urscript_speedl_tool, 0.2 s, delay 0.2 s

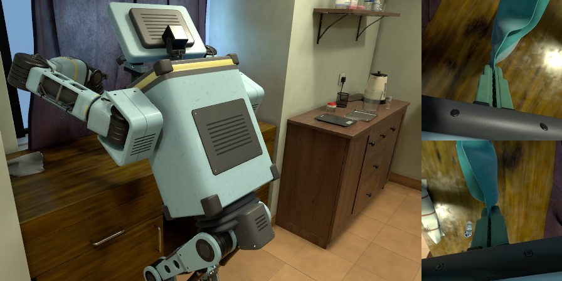R -349 336 1539, -14 99 10, -81 -17 56, 2. L -455 413 1402, 4 84 53, 89 21 -41, 2. Base. Camera 1399, 1 36 93, 100 -4 0

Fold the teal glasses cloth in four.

speedl(in_tool([-0.025, 0.002, -0.037, 0.00, 0.02, -0.14]), a=5) # right
rq_move(255) # right
speedl(in_tool([0.039, 0.060, 0.074, 0.15, 0.48, -0.31]), a=5) # left
rq_move(255) # left
set_base([0.000, 0.000, 0.00])
